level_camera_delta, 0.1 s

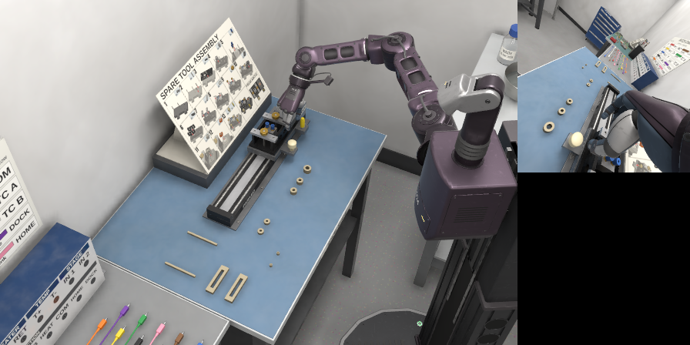R 82 1364 1391, 0 100 0, -55 0 -83, 25, tips 13 13 104, 13 65 106, 6 37 62, -9 34 55, -18 33 50. Base. Camera 2391, -1 75 66, 100 2 0

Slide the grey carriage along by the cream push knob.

done
